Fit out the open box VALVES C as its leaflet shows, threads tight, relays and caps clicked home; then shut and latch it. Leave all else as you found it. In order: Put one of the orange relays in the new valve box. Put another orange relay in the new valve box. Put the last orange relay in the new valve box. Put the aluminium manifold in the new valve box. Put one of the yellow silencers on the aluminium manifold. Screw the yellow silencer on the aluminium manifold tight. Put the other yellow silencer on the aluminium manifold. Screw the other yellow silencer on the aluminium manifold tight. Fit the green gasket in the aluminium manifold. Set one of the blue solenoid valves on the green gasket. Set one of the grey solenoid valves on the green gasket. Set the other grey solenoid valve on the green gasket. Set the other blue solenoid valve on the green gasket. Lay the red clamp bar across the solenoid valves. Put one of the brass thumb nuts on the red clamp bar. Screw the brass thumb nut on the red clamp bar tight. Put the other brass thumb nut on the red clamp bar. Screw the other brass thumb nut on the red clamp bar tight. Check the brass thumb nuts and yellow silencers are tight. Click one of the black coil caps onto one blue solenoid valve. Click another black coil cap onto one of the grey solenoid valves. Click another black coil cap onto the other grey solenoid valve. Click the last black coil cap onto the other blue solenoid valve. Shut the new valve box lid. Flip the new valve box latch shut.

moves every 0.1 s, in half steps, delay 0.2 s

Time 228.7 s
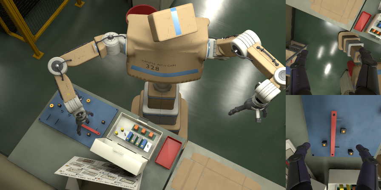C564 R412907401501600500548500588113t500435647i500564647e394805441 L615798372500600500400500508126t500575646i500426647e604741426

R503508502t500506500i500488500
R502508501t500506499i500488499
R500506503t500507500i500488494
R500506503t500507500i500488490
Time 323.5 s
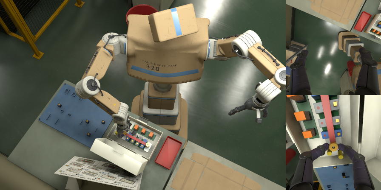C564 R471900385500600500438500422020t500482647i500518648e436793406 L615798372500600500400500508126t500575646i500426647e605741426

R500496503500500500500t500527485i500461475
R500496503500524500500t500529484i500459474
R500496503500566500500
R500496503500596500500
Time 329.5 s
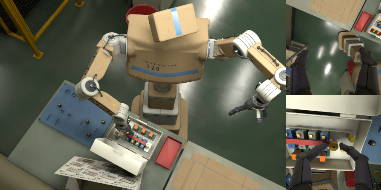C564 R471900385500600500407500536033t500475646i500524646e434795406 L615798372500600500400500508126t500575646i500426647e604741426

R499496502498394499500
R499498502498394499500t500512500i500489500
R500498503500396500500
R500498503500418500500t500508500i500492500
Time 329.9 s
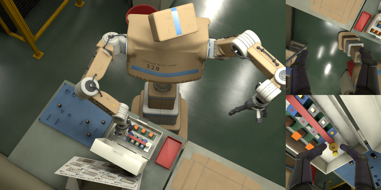C564 R471900385500600500410500457032t500475646i500524646e434795406 L615798372500600500400500508126t500575646i500426647e603740426

R498496503500460500500t500507496i500488495
R498498503t500518490i500472485
Rt500527484i500461476
Rt500528485i500461476
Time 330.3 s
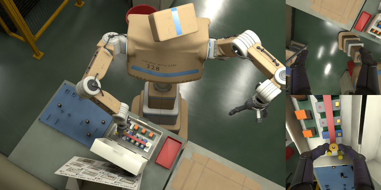C564 R471900385500600500439500421019t500482646i500518647e436793406 L616798372500600500400500508126t500575646i500426647e603740426

R499496504500524500500t500528484i500460475
R496496505500568500500
R496496505500598500500
R496496505500608500500t500527485
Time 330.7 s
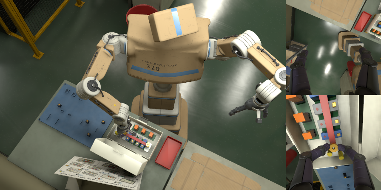C564 R471901385500600500429500430016t500484645i500517646e436793406 L616798372500600500400500508126t500575646i500426647e603740426

R498496506500606500500
R498496506500606500500
R500496507500610500500
R500496507500608500500
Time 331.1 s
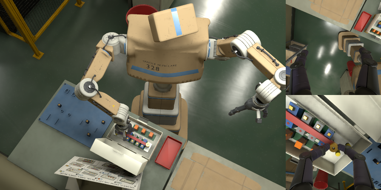C564 R471901384500600499400500501016t500484645i500517646e433797406 L615798372500600500400500508126t500575646i500426647e603740426

R501496506501606498500
R502496507501608498500e499512502
R502496507500608500500 Le511506496
R504496505502610501500
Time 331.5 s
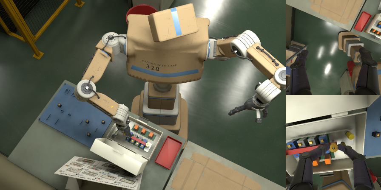C564 R471901384500600499431500572016t500484645i500517646e431802407 L615798372500600500400500508126t500575646i500426647e603740426

R504494505501608498500
R505496504500608500500
R505496504500608500500
R506494502500606500500e503504500
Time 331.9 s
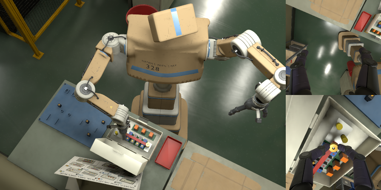C564 R470901385500600500505500600016t500484645i500517646e430805407 L615798372500600500400500508126t500575646i500426647e604740427

R506494502500584500500t500514494i500478490e508492496
R506496502498542499500t500501500i500499500
R504496501498494499500t500498500i500502500
R504496501500452500500t500497500i500504500
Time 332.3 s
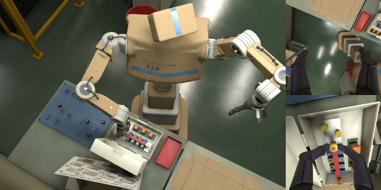C564 R470901385499600501565500576017t500483645i500517646e430807407 L615798372500600500400500508126t500575646i500426647e603740426

R504496501500426500500t500495500i500505500
R500496503500420500500t500494500i500506500
R498496503500418500500t500499501i500497501e505482496
R499498502500418500500t500505499i500493498
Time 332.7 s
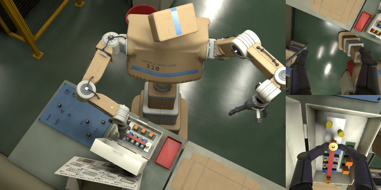C564 R471900385499600500532500595027t500478646i500521646e430805407 L615798372500600500400500508126t500575646i500426647e603740426

R500498503500438500500t500518494i500475491
R500496503500472500500t500505500i500496500
R499496502498506499500t500501500i500497500
R499496502498534499500t500512495i500480492
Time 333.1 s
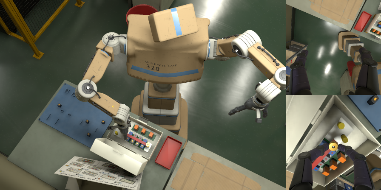C564 R471901385499600500482500598018t500482645i500517645e431802407 L615798372500600500400500508126t500575646i500426647e604741427

R498498503500548500500t500524488i500464479
R499498502500554500500t500528484i500459473
R499498502500556500500t500529485i500459474
R499496502500554500500
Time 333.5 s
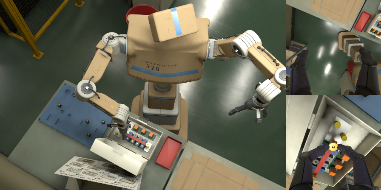C564 R471900385499600500507500600017t500483645i500516645e431803407 L615798372500600500400500508126t500575646i500426647e604741426

R500496503500554500500
R499496504500556500500
R499496504500554500500e499504502
R500496503500554500500
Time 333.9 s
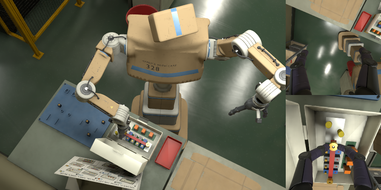C564 R471901385500600500548500588016t500483645i500516645e430806407 L615798372500600500400500508126t500575646i500426647e604741427

R500496503500554500500
R499496504500552500500
R499496504500554500500
R500496503500556500500e504494498
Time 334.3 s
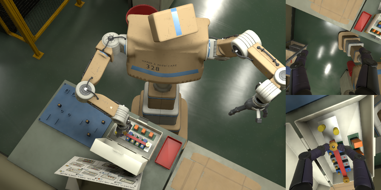C564 R471900385500600500579500562016t500483645i500516645e429807407 L615798372500600500400500508126t500575646i500426647e604741426

R500496503500546500500
R500496503500532500500e504492498
R499496504500522500500
R500496503500518500500
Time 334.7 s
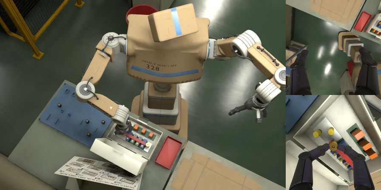C564 R471901385500600500596500529016t500483645i500516645e429807408 L615798372500600500400500508126t500575646i500426647e604740426

R500496503500518500500
R500496503500492500500
hold
hold
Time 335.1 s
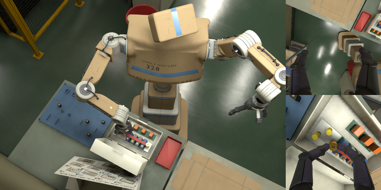C564 R471901385500600501598500518016t500483645i500516645e429807407 L615798372500600500400500508126t500575646i500426647e604741427

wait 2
Rt500515494i500477490
Rt500499500i500499500
Rt500498500i500502500
Rt500496500i500504500
Ri500504500
hold
Rt500499500i500503500
Rt500498500i500503500
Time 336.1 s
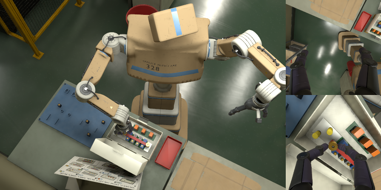C564 R471900385500600501597500524024t500479645i500520646e430807407 L615798372500600500400500508126t500575646i500426647e604741426

Rt500497501
Ri500502501
R502486501500496500500
R506466499500486500500
R516460495500464500500t500499500i500501500e519462492
R530472487500434500500e534464485
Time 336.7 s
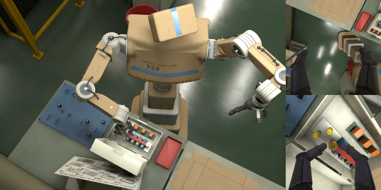C564 R471899385500600501597500525032t500475646i500524647e430806407 L615798372500600500400500508126t500575646i500426647e604741426

R538488483500414500500e548478483
R540496480498408499500
R540496480498406499500
R539496482500408500500
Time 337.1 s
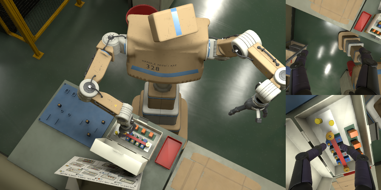C564 R477894382500600501576500565034t500475646i500525647e436799405 L615798372500600500400500508126t500575646i500426647e604741427

R540498483500408500500
R540498480498406499500
R540496480498406499500
R540496480498406499500e558486496
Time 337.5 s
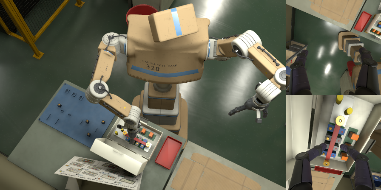C564 R486894377499600501516499599034t500475646i500525647e447797402 L615798372500600500400500508126t500575646i500426647e604741427

R539498482498408499500e558486499
R540498480498406499500
R536498482498412499500e552506501
R533496482498414499500e546514502
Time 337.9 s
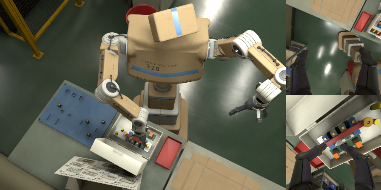C564 R495894372500600500447500585034t500475646i500525647e459794402 L616798372500600500400500508126t500575646i500426647e604741426

R527500488498430499500e536518502
R518504493500454500500e527522500
R510504497500476500500e514520498
R502500501498490499500
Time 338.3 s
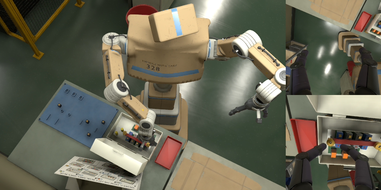C564 R503894368500600500408500538034t500475646i500525647e469796402 L616798372500600500400500508126t500575646i500426647e604741427

hold
hold
hold
hold
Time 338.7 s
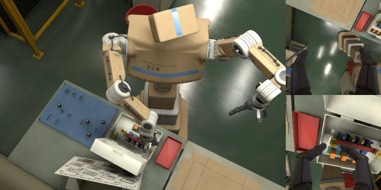C564 R505895367500600500404500527034t500475646i500525647e470798402 L616798372500600500400500508126t500575646i500426647e605741427

hold
R495498504
R494498505
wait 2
R498498503
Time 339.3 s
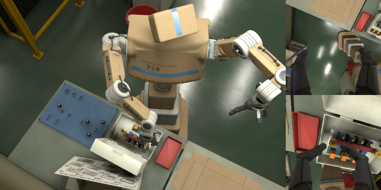C564 R504895367500600500404500528034t500475646i500525647e470798402 L616798372500600500400500508126t500575646i500426647e605741427

R498500503
R498508503
R499518502t500505500i500495500
R499520502t500512500i500488500
R498518503t500512500i500488500
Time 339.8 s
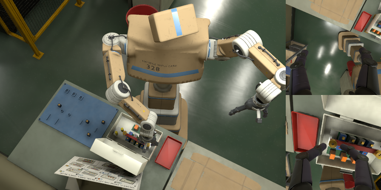C564 R504897367500600500404500528034t500475646i500525647e470798402 L616798372500600500400500508126t500575646i500426647e605741427

R499510504t500506498i500490497
Rt500515493i500477489
Rt500525486i500463478
Rt500528484i500461475
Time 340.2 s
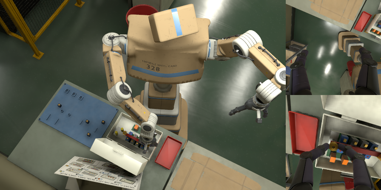C564 R504900367500600500404500528019t500482646i500518647e471801402 L616798372500600500400500508126t500575646i500426647e605741427

Rt500528484i500461475
Rt500530484i500459474
Rt500529484
hold
R496498505500504500500
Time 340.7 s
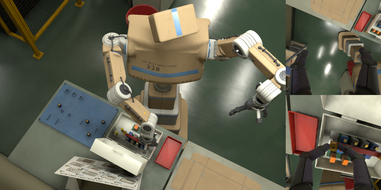C564 R504900367500600500404500528016t500484645i500516646e471802402 L616798372500600500400500508126t500575646i500426647e605741427

R496498505500536500500
R496498505500576500500
R498498503500596500500
R498498503500598500500
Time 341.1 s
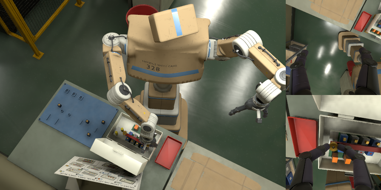C564 R504900367500600500411500546016t500484645i500516646e471802402 L616798372500600500400500508126t500575646i500426647e605741427

R496498505500600500500
R496498505500594500500
R498498503500580500500
R498498503500564500500
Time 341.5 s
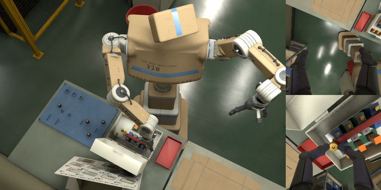C564 R504900367500600500466500594016t500484645i500516646e469807402 L616798372500600500400500508126t500575646i500426647e605741427

R498498503500554500500
R498498503500554500500e505504504
R498496503500554500500e506494502
R498496503500554500500
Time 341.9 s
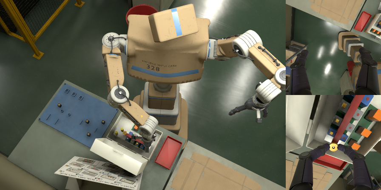C564 R504900367500600500514500599016t500484645i500516646e469810402 L616798372500600500400500508126t500575646i500426647e605741427

R498498503500554500500
R498498503500552500500e503498502
R498498503500554500500 Le504504495
R498496503500554500500
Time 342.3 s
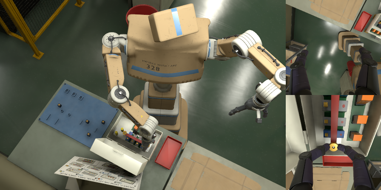C564 R504900367500600500552499585016t500484645i500516646e469810402 L615798372500600500400500508126t500575646i500426647e604741426

R498498503498554499500e500500500
R498498503500552500500
R498496503500540500500
R498496503500526500500e504496501
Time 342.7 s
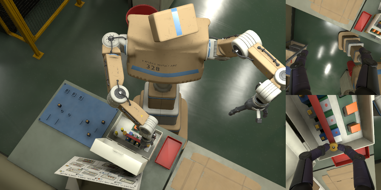C564 R504900367500600500582500558016t500484645i500517646e468809402 L615798372500600500400500508126t500575646i500426647e604741426

R498498503500520500500
R498496503500518500500
R498496503500518500500
R498498503499518502500
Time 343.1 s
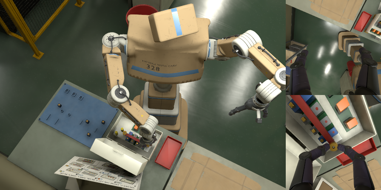C564 R504900367500600500592500540016t500484645i500516646e469809402 L616798372500600500400500508126t500575646i500426647e604741427

R498498503499518502500
R498496503498518499500
R498498503500496500500
R498498503
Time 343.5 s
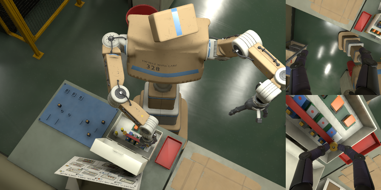C564 R504900367500600500596500528016t500484645i500516646e469810402 L616798372500600500400500508126t500575646i500426647e604741427

hold
hold
hold
R498498503500516500500
R498498503500530500500e506498502
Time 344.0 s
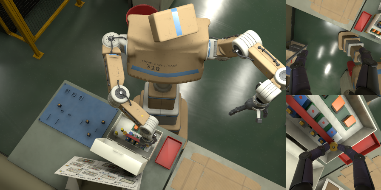C564 R504900367500600500595500531016t500484645i500516646e469810402 L616798372500600500400500508126t500575646i500426647e604741427

R498496503500536500500
R498496503500538500500
R498498503500538500500e503500502
R498498503500536500500 Le504504495
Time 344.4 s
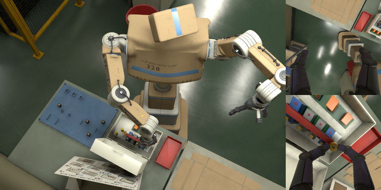C564 R504900367500600500599500514016t500484645i500516646e469810402 L616798372500600500400500508126t500575646i500426647e604741427

R498496503499522502500
hold
hold
hold
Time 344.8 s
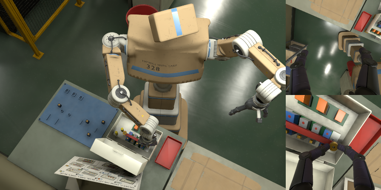C564 R504900367499600500600501491016t500484645i500516646e470809402 L616798372500600500400500508126t500575646i500426647e605741427

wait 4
Rt500526487i500461477
Rt500512495i500481492
Rt500499500i500500501
Rt500498500i500502500
Rt500496500i500504500
Rt500494500i500505499
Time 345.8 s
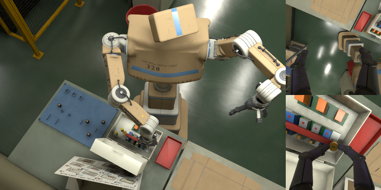C564 R504900367499600500600501491019t500482645i500518646e470809402 L616798372500600500400500508126t500575646i500426647e605741427

Rt500494501i500506500
Rt500496501i500504501
Ri500502501
hold
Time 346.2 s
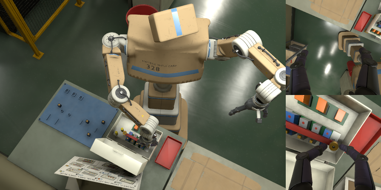C564 R504900367499600500600501490031t500476646i500523646e470809402 L616798372500600500400500508126t500575646i500426647e604741427

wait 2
R496470505e497476500
R487446510500496500500t500499500e481454498
R452448527500488500500e433448492
R417466547501482498500e394454501
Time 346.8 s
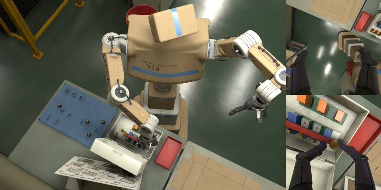C564 R504896367499600500600501491033t500475646i500525647e469807402 L616798372500600500400500508126t500575646i500426647e605741427

R398482559501478498500
R393492559501476498500
R401502555503478500500
R415508549502480501500
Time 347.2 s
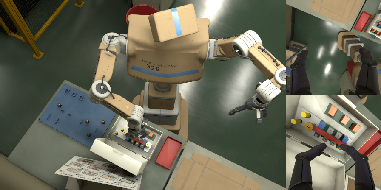C564 R486890377500600499600500505034t500474646i500525647e448797402 L615798372500600500400500508126t500575646i500426647e604741427

R444518535502488501500
R472524517502494501500
R491518506
hold
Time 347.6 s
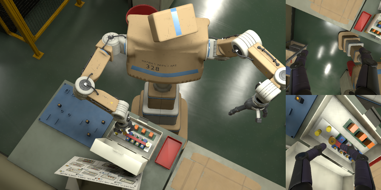C564 R471893385500600500599500517034t500474646i500525647e430797407 L615798372500600500400500508126t500575646i500426647e605741427

hold
hold
hold
hold
R500496503
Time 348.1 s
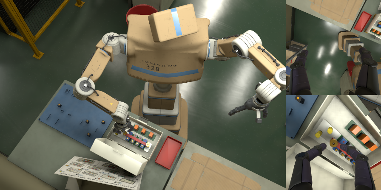C564 R471895385500600500598500517034t500474646i500525647e430799408 L615798372500600500400500508126t500575646i500426647e605741427

R502496501
hold
R500498503
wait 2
R499510504
R498522503t500506500i500493500
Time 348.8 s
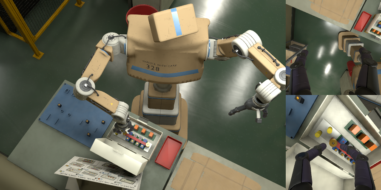C564 R471895385500600500598500517034t500474646i500525647e430799407 L615798372500600500400500508126t500575646i500426647e605741427

R499522502t500512500i500487500
R500518503500500497500t500512500e504506498
R500510503t500508498i500488496e503504500
Rt500518491i500473486
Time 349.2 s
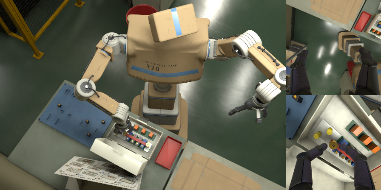C564 R471899385500600500598500517024t500479646i500520647e430802407 L615798372500600500400500508126t500575646i500426647e605741427

Rt500527485i500461476
R499500502500502500500t500525487i500464479
R500498503500518500500t500528485i500461475
R500498503500534500500t500528484i500459473
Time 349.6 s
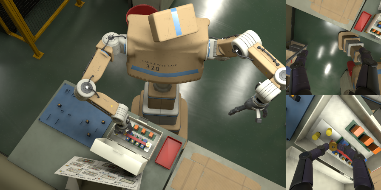C564 R471900385501600500598499517017t500482646i500516646e430802407 L615798372500600500400500508126t500575646i500426647e605741427

R500498503500540500500t500529484
R500498500499542502500
R500498497499544502500
R500498497498542499500
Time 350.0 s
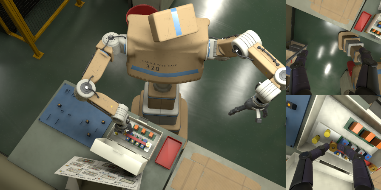C564 R471900386501600500600499498016t500483645i500516646e430803407 L615798372500600500400500508126t500575646i500426647e605741426

R498498496498542499500
R498498499500542500500
R499498502500544500500
R499498502499544502500e504500498
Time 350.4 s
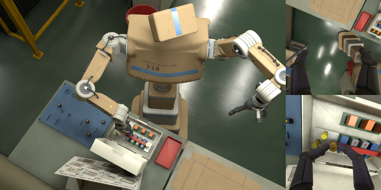C564 R471901385501600500594499467016t500483645i500516646e429805408 L615798372500600500400500508126t500575646i500426647e605741426

R497496498499542502500
R495496496499540502500
R495498496497526500500
hold
